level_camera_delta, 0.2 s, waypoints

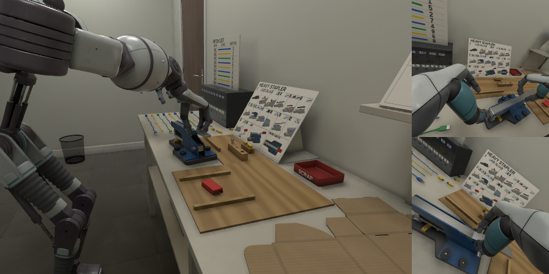R -42 269 960, 0 100 0, 88 0 48, 18, tips 21 37 153, 29 75 154, 6 76 154. L -163 194 1214, 21 71 -67, -95 0 -30, 34, tips 21 -20 153, 21 -95 154, 9 -55 93. Camera 385, 0 30 96, 100 0 0

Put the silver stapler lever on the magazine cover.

R500500498499500499485t501510498i500493498m501495498 L500500500500500500501t500500500i499500500m500500500
